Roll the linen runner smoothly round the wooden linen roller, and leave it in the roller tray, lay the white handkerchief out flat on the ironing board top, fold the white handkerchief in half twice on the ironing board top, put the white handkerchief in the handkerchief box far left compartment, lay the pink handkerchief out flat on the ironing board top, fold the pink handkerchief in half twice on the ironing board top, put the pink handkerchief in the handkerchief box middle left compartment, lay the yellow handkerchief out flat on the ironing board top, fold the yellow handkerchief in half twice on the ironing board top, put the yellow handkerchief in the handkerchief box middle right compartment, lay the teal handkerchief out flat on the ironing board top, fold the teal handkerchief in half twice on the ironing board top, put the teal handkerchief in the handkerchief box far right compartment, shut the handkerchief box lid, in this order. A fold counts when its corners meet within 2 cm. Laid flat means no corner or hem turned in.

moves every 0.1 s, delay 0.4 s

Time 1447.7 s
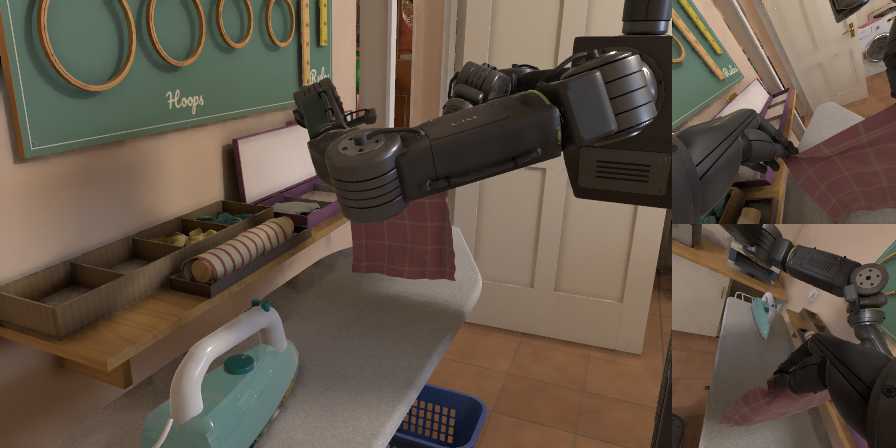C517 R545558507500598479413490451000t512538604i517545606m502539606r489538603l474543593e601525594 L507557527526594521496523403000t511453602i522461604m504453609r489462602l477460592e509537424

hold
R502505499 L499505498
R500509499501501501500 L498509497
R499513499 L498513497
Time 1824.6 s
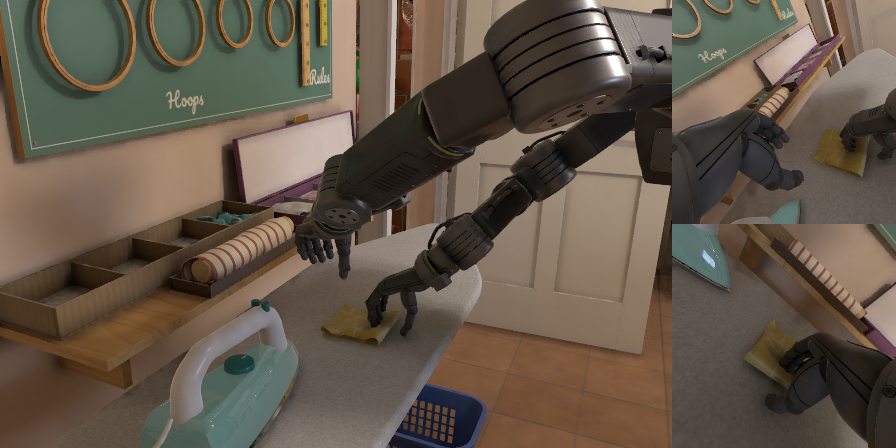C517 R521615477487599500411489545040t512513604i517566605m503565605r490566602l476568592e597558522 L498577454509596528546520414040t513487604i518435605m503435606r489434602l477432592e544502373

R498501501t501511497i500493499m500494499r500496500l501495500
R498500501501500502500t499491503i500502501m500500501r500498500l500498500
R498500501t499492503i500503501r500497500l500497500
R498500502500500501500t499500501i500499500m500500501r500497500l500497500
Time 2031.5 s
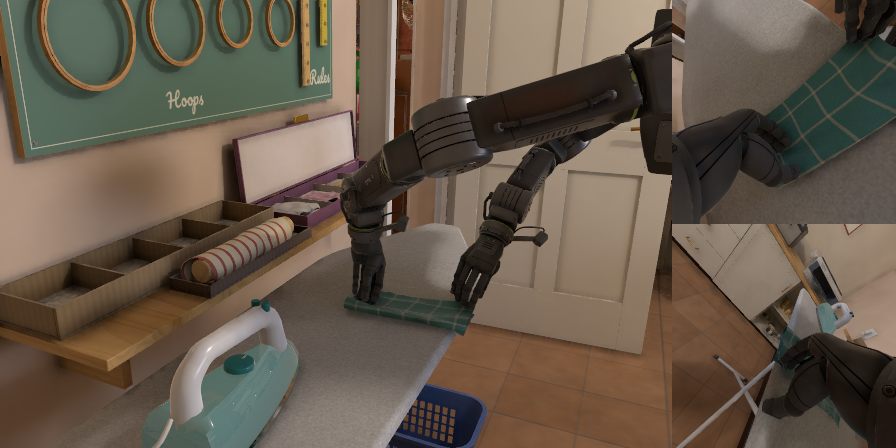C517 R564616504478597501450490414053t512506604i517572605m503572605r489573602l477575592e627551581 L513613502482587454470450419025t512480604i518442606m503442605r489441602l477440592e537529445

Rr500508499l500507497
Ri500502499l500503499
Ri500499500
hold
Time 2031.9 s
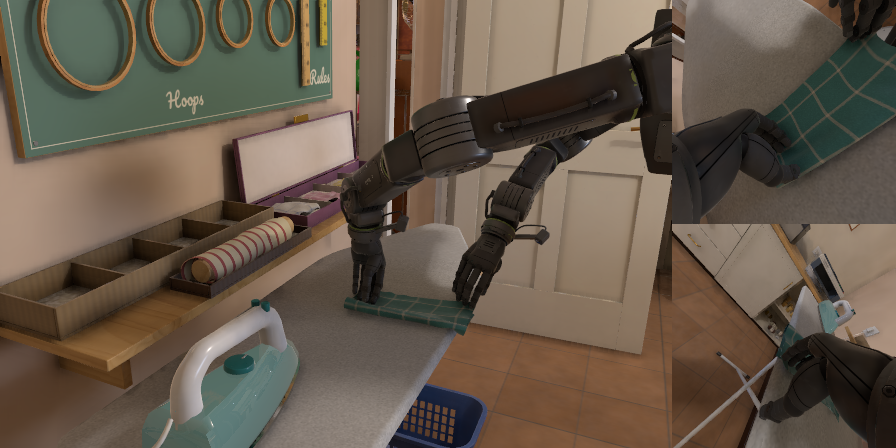C517 R566616507479598503449492414069t512499605i517581606m503580606r489580603l477580590e628551582 L513613502482587454470450419025t512480604i518442606m503442605r489441602l477440592e537529445

hold
Ri500498501
Rt509506502i500503499m500501500
Rt535526499i501513495m500511498r500505499l499501499
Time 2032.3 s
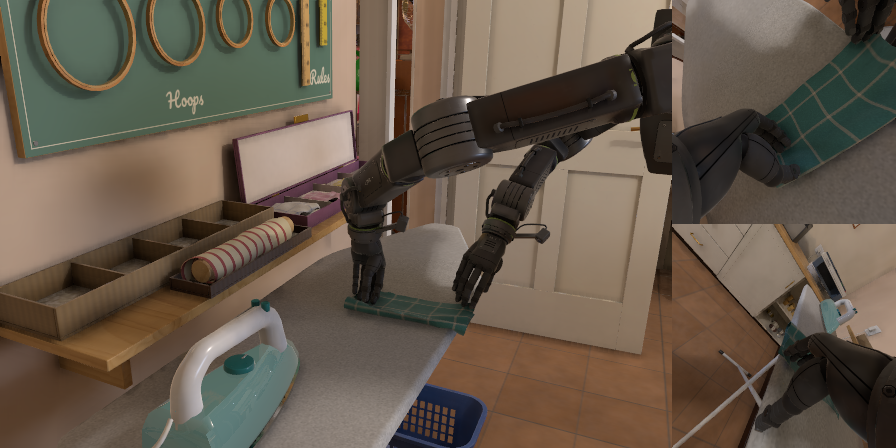C517 R566616508479598505449493414081t512491604i518587605m503588605r489588602l476586587e628550582 L513613502482587454470450419025t512480604i518442605m503442605r489441602l477440592e537529445

Rt550551486i503525486m501525492r499513496l497505497
Rt539570469i504528480m501533485r497526487l494510493 Li500497500
Rt504573460m501528483r497527483l492514487
Rm500514490l493510490
Rt483526484m500506495r499506495l496506494 Li500498501
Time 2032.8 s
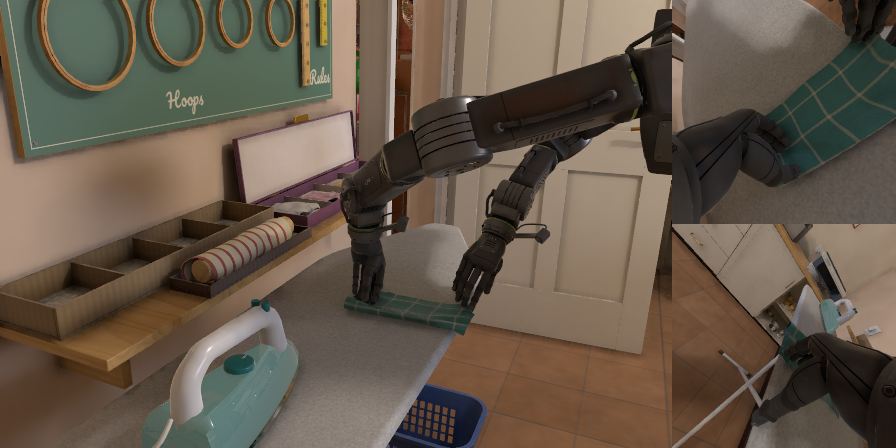C517 R566616508479598505449493414081t524498605i518591603m503591605r489589602l476586587e628550582 L513613502482587454470450419025t512480604i518442605m503442605r489441602l477440592e537529445

Rt490507498i501502497m500499502r500499500l498503496
Rt494497506i502495504m500469517r500484512l500497502
Rt492489513i503485511m500424509r503440514l504470515
Rt486484514i503481512m501412471r505416484l511438502
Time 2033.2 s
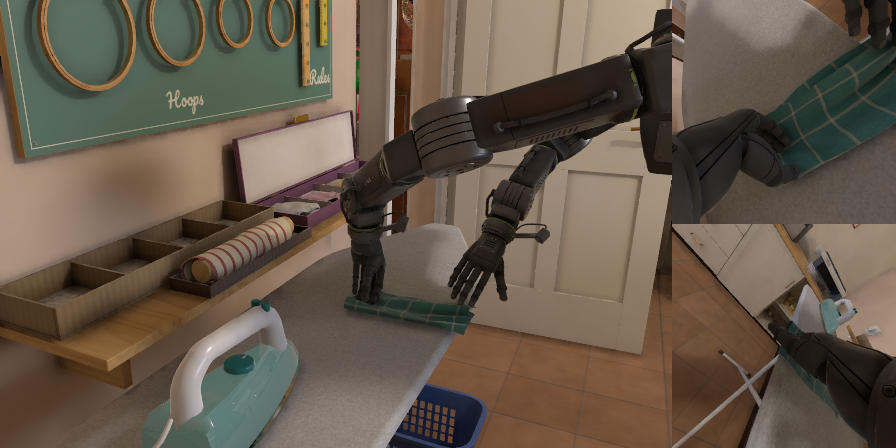C517 R566616507479598505449493414030t558579566i521616587m504626589r486619586l469599576e628550582 L513614502482587453470450419026t512480604i518441605m503442605r489441602l477440592e537529445

Rt482484511i503488506m501436452r505432456l513435473
Rt486491504i505502499m501465452r503468453l507460458
Rt491497500i502502498m500496477r501496475l505489471
Rt498498500i500501499m500501493l503500490
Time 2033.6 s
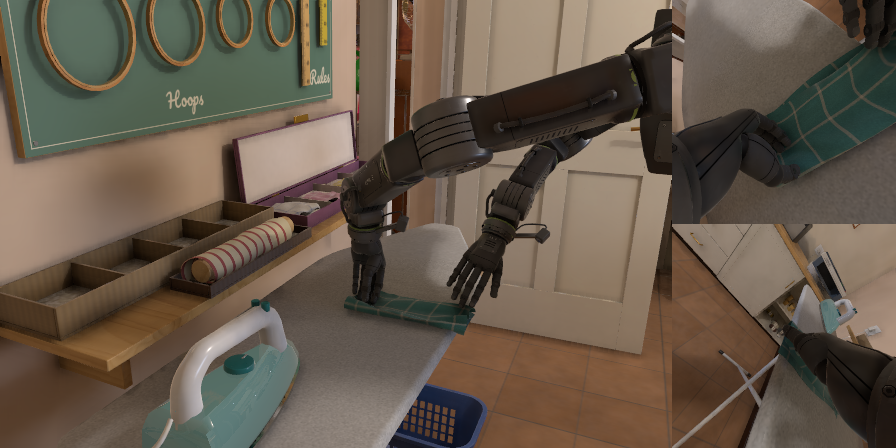C517 R566616508479598505449493414007t546582570i521607595m503596605r486598598l468594581e628550582 L513613502482587453470450419025t512480604i518442605m503442605r489441602l477440592e537529445

Rt500499499i500502498r500501495l501501496
Ri500503498
R501499500t500499500i501503498 L500501499i500497500
R501496500i501503498 L500498499
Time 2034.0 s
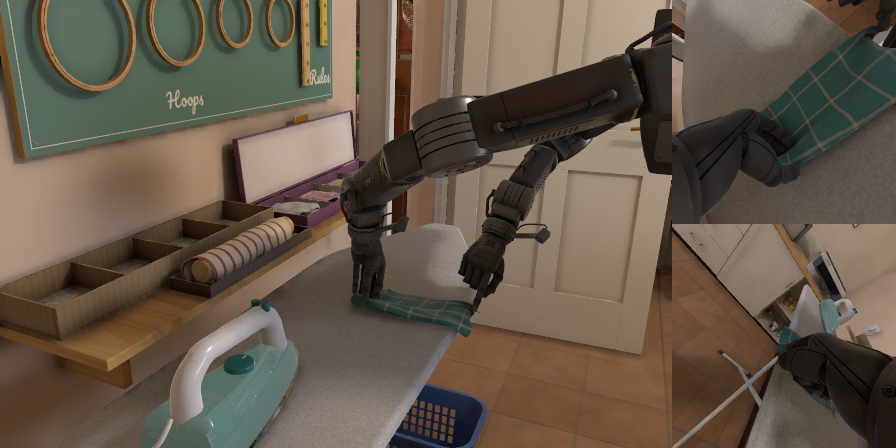C517 R566616508479598505449493414000t528568579i524590604m505533556r492530554l481530550e629550582 L513613502482587453470450419025t512480604i518442605m503442605r489441602l477440592e537529445

R502491500i501503498e498493504 L500495499
R503488500i500503498 L500492500
R504487501499501500500i500503498 L501490500i500501500
R505488501497507501500i500503498 L501489501500501500500
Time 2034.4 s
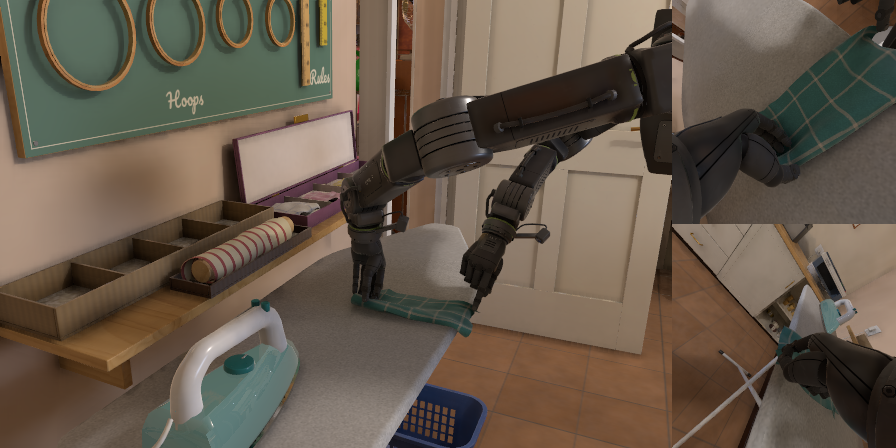C517 R566616507479598505449493414000t528566579i524589604m504534554r492531549l481531546e628550582 L513613502482587453470450419025t512480604i518442605m503442605r489441602l477440592e537529445

R505488502494512502500i501503498 L502489501501501499500i500502500
R506489502492517502500i501503498 L502489503501502499500
R507489503491519502500i501503498 L501488504501502499500
R508490504491520502500i500504498 L500488507501502499500
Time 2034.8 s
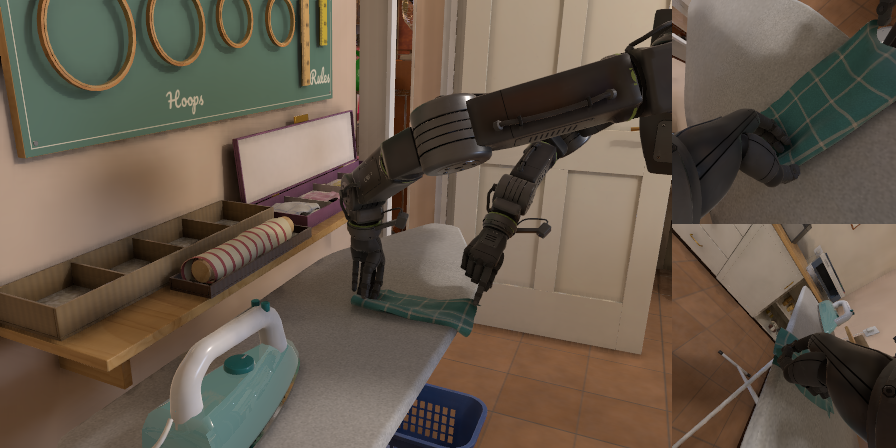C517 R567612508479598505449493414000t528566579i524589604m504534554r492531549l481531546e628548584 L513611502482587453470450419026t512480604i518439605m503442605r489441602l477440592e537528444

R509491504491520503500 L500489508501502499500
R510492506491520503500 L500489509502503500500
R510493506492519503500 L500490508
R508495505494514502500i501503498 L500493506501502500500
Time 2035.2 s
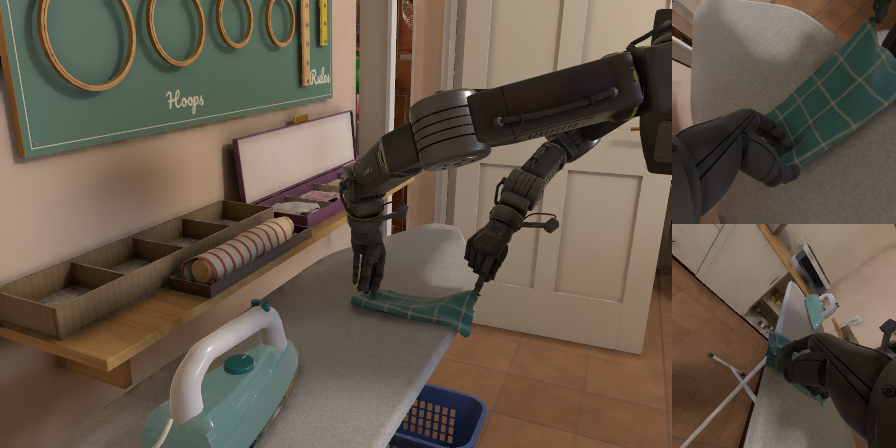C517 R568609508478598501437487423000t528566579i524589604m504534554r492531549l481531546e635552584 L513608503482587454468451419026t512480604i518441605m503442605r489441602l477440592e537527443

Ri501503498
Ri501503498
Ri500503498
Ri500503498
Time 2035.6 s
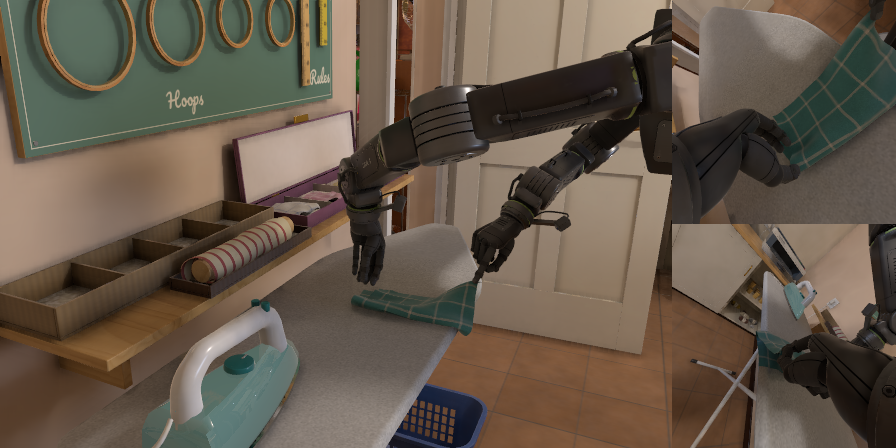C517 R571606510476597496423478440000t528566579i524589604m504534554r492531549l481531546e646559583 L513604505481588456466452419026t512480604i518441605m503442605r489441602l477440592e536525444

Ri500503498
Ri500503498
Ri501503498
Ri501504498
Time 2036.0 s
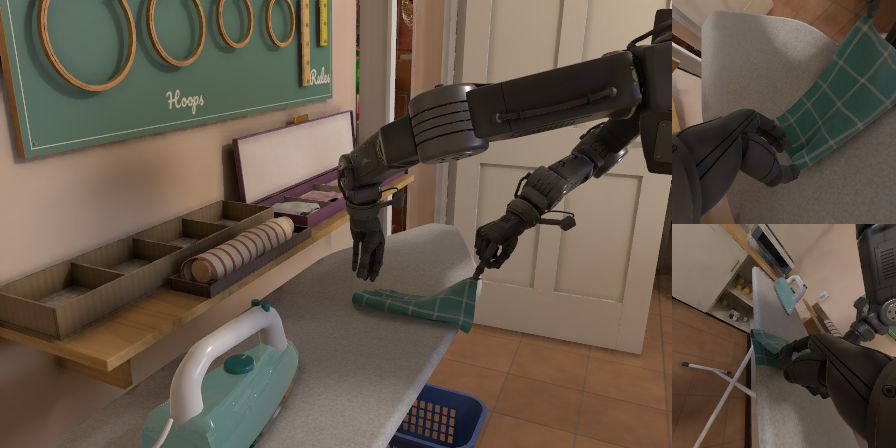C517 R572605510474597495419476446000t528566579i524589604m504534554r492531549l481531546e650560583 L513603506481588457465453419026t512480604i518441605m503442605r489441602l477440592e536525445

hold
hold
Ri500503498
Ri500503498
Ri500503498
Ri500503498
Ri501503498
Ri501503498
Ri501503498
Ri500504498
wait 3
Ri501503498
Ri501503498
Ri501503498
Ri500503498
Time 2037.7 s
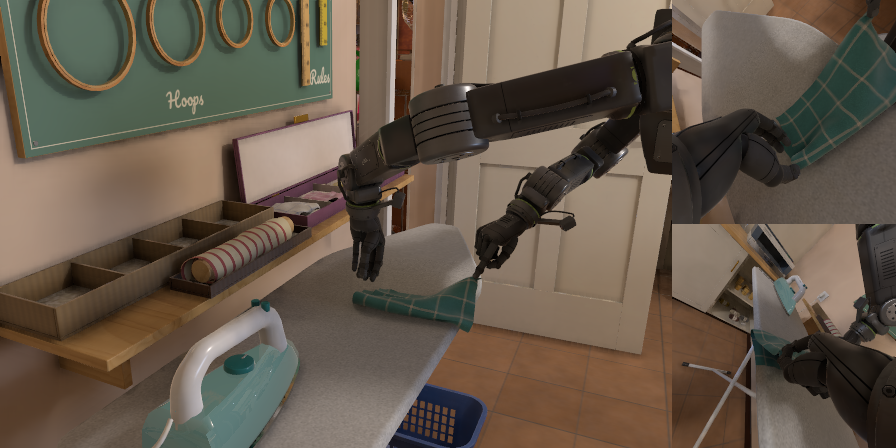C517 R572605510474597495419476446000t528566579i524589604m504534554r492531549l481531546e650560582 L513603506481588457465453419026t512480604i518441605m503442605r489441602l477440592e536525445

Ri500503498
Ri500503498
Ri501503498
Ri501503498
Ri501504498
hold
hold
Ri500503498
Ri500503498
Ri500503498
Ri500503498
Ri500503498
Ri501503498
Ri501503498
Ri501504498
hold
hold
Ri500503498
Ri500503498
Ri500503498
Ri500503498
Ri501503498
Ri501503498
Ri501503498
Ri500503498
Ri500504498
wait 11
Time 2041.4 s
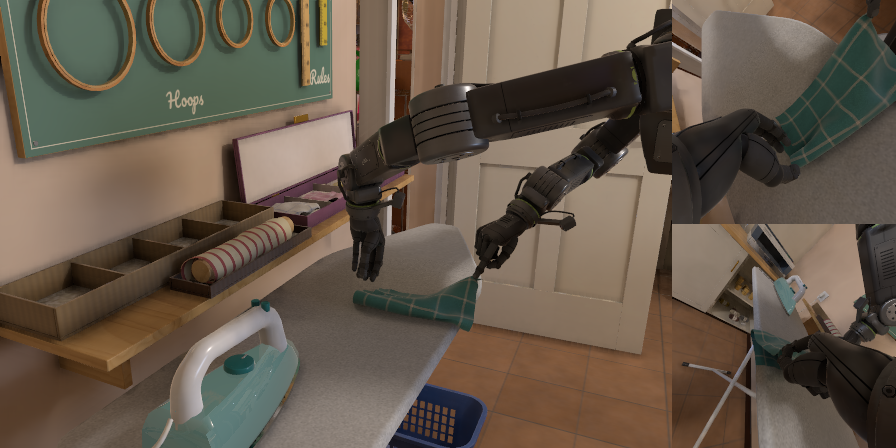C517 R572605510474597495419476446000t528566579i524589604m504534554r492531549l481531546e650560582 L513603506481588457465453419026t512480604i518441605m503442605r489441602l477440592e536525445

hold
hold
hold
hold
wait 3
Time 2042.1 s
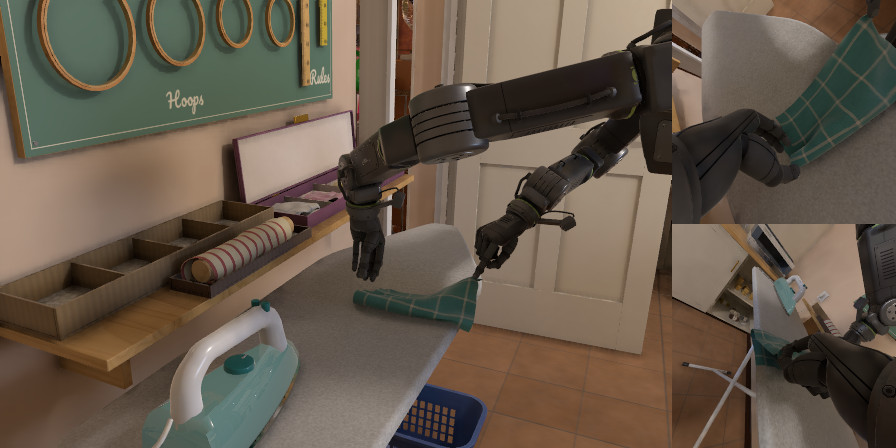C517 R572605510474597495419476446000t528566579i524589604m504534554r492531549l481531546e650560582 L513603506481588457465453419026t512480604i518441605m503442605r489441602l477440592e536525445

hold
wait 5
R498505499501497499500 L507502498500501500500
R494509498502495497500 L513505496499502501500
R492512497503493496500 L516507495499504501500
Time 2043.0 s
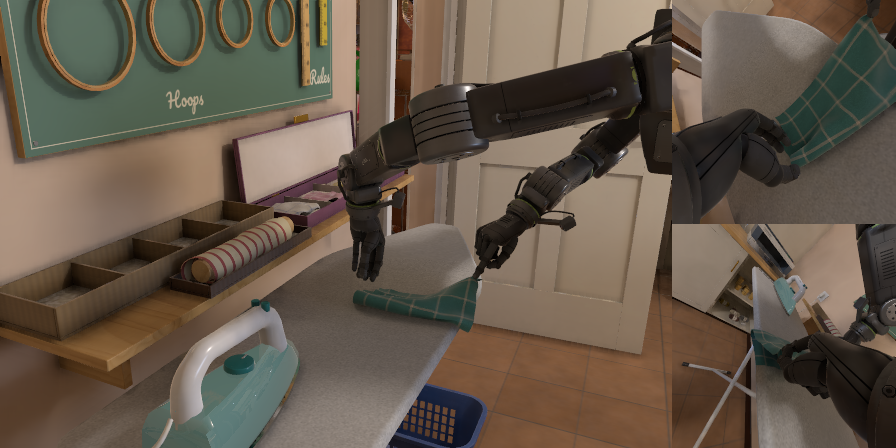C517 R572605510474597495419476446000t528566579i524589604m504534554r492531549l481531546e650560582 L513603506481588457465453419026t512480604i518441605m503442605r489441602l477440592e536525445

R491513497504492495500 L516508495499504501500
R492514498504492495500 L513509496499504501500
R494515499504492495500 L510510497498504501500
R495515499 L506511498
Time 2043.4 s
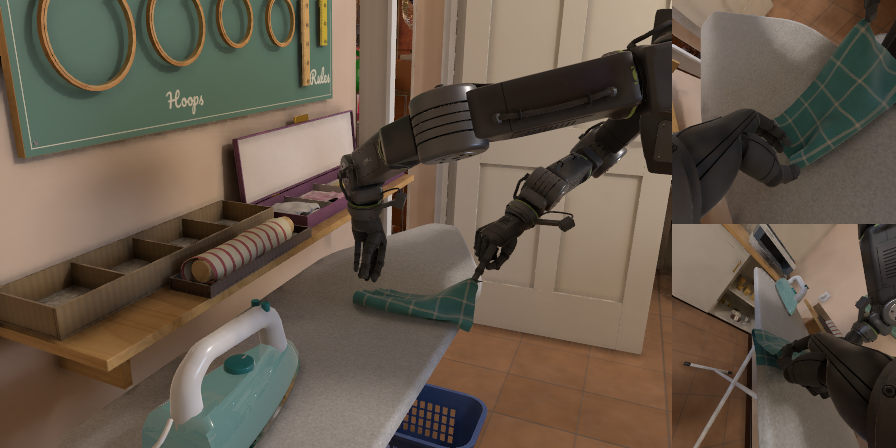C517 R571606510475597495420477444000t528566579i524589604m504534554r492531549l481531546e648560583 L514604506481588457464452420026t512480604i518441605m503442605r489441602l477440592e536525444

R495514499 L503512500499502500500
R496512499501498499500 L502513500
R497511499 L501513501e502504506
R498510499 L501513500
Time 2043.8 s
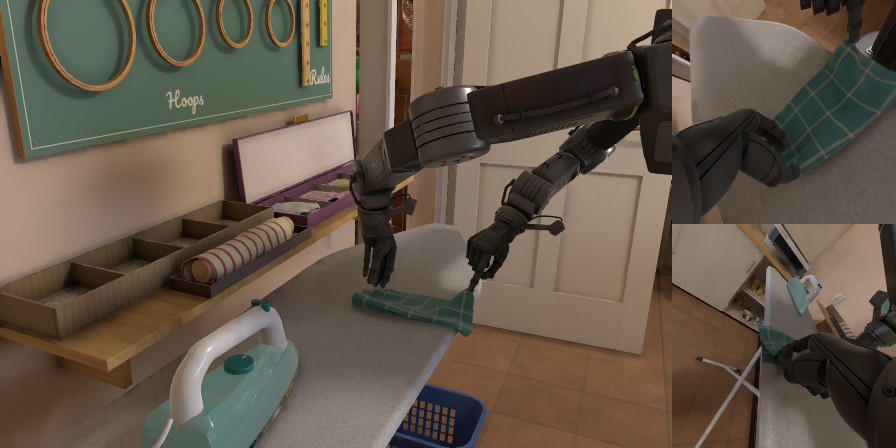C517 R569610510481598497424483437000t528566579i524589604m504534554r492531549l481531546e642558582 L518606505478587456461451422026t512480604i518441605m503442605r489441602l477440592e536526443

R499510499 L501513499
L502510499
hold
hold
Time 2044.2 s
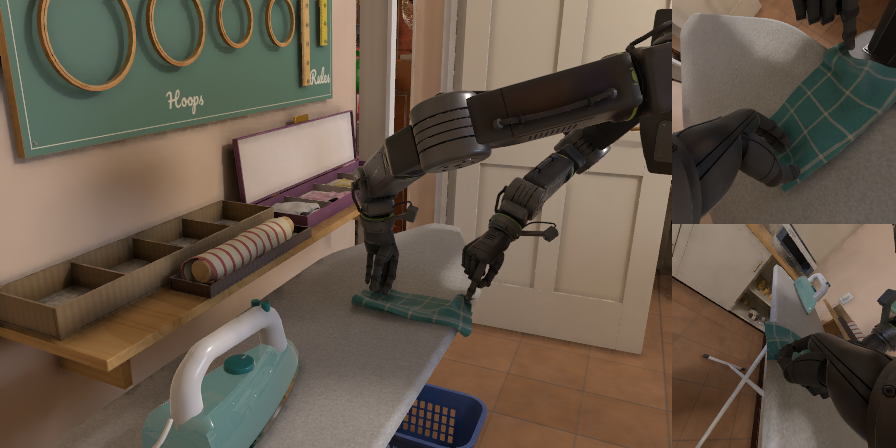C517 R567614510483598498426486434000t528566579i524589604m504534554r492531549l481531546e639558581 L519610505477587456460450423026t512480604i518441605m503442605r489441602l477440592e537528444

Ri501503497
R501501500i501504497
Ri500499499
Ri500501499
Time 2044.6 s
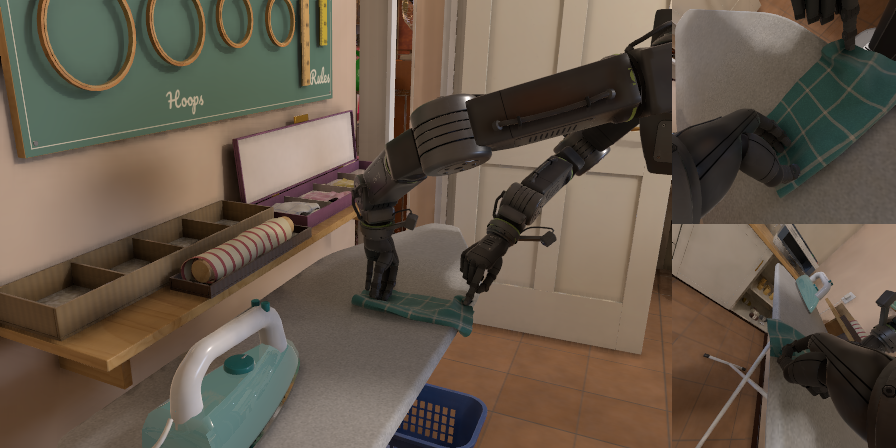C517 R566616509483598498426486434000t528566579i524589604m504534554r492531549l481531546e639558581 L519613505477587456460450423026t512480604i518441605m503442605r489441602l477440592e537529446

hold
Ri500501500 L501501500
L501502500
L501503500
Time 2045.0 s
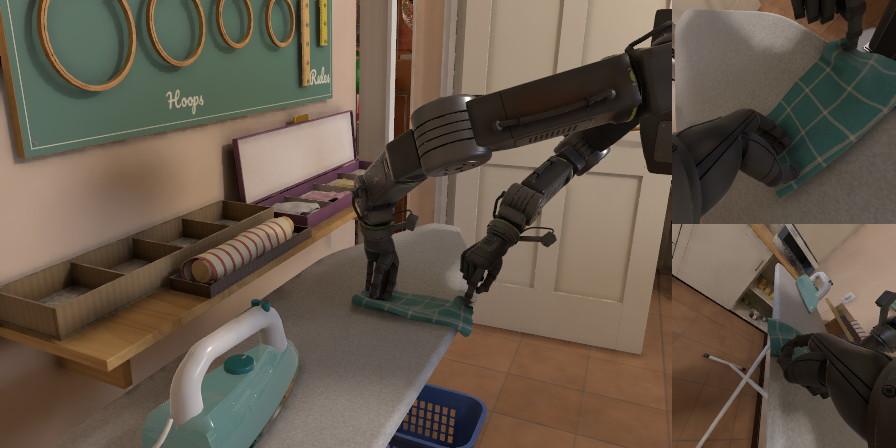C517 R566616509483598498426486434000t528566579i524592602m504534554r492531549l481531546e639559581 L519613505477587456460450423025t512480604i518441605m503442605r489441602l477440592e537529446

hold
hold
L500502499m500499500
hold
hold
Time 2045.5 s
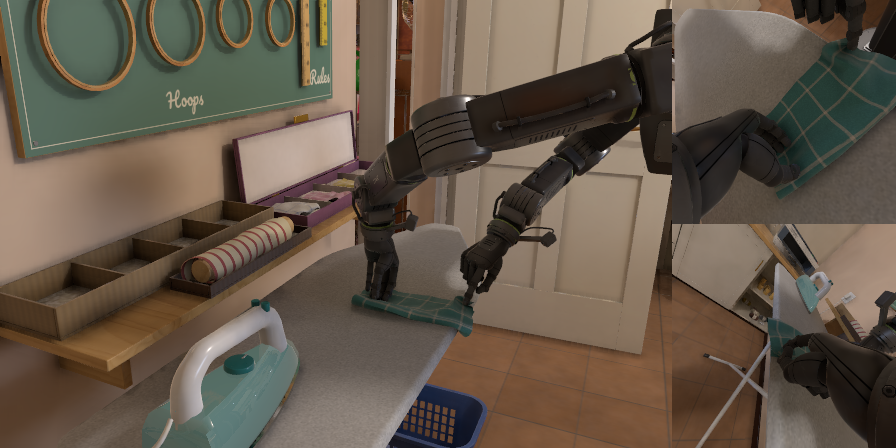C517 R567616509483598498426486434000t528566579i524592602m504534554r492531549l481531546e639559581 L519614505477587456460450423025t512480604i518442605m503442605r489441602l477440592e538529446

Li500498500
L500501499500499500500m500498501
L499501499500498500500
L498502498i500497501
L497502498500498500500m500498501
L496502498500498500500i499498501
L495502498m500498501
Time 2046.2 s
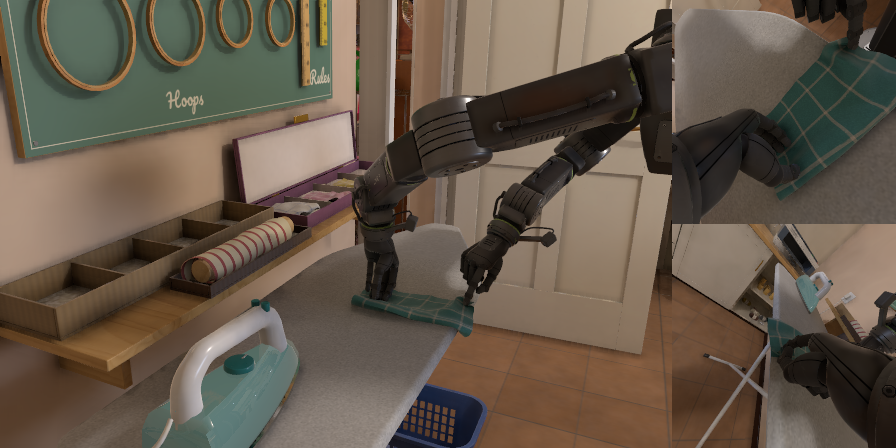C517 R567616509483598498426486434000t528566579i524592602m504534554r492531549l481531546e639559581 L519614505477587456460450423025t512480604i518442605m503442605r489441602l477440592e538529446

L494502498500498501500
L493502498500498501500
L492502497
L492502497500498500500i500497500m500498500
